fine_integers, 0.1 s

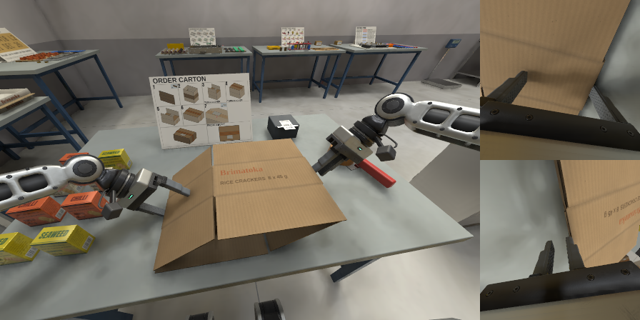R 413 -284 123, -1 57 -82, -1 82 57, 22. L 407 144 54, 1 -67 -74, -2 74 -67, 110. Base. Head -8 42. Camera 123 -11 452, 74 -10 -67, -14 -99 0
41299,-28419,12253,165,-29968,-9342,2215,40674,14368,5352,-287,29256,-11334,11000,0,0,0,-1386,7325

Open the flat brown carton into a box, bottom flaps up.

41270,-29734,13493,248,-28919,-12220,5274,40596,11246,6112,-224,27933,-14141,11000,-1,13,4,-1376,7323
